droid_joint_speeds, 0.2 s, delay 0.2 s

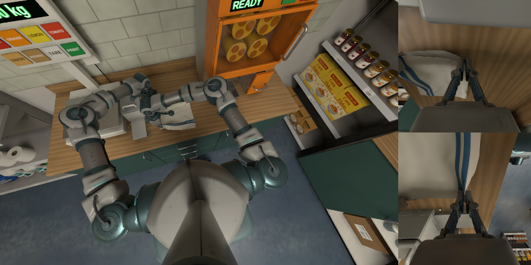R joints 94 -4 -107 80 -84 73 -7, 436 126 62, 0 1 -100, -100 1 0, 3. L joints 99 20 -118 72 -74 69 -43, 586 134 63, 0 0 -100, 100 1 0, 3. Torso joints 411. Base. Head -16 69. Camera 53 -13 808, 34 -10 -93, -27 -96 0

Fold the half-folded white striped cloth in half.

[0.18, 0.21, 0.05, 0.36, 0.07, 0.04, -0.33, 0.97, 0.17, 0.09, 0.00, 0.24, 0.05, 0.06, 0.56, 0.95, 0.024, 0.000, 0.000, 0.00, 0.00, 0.00]
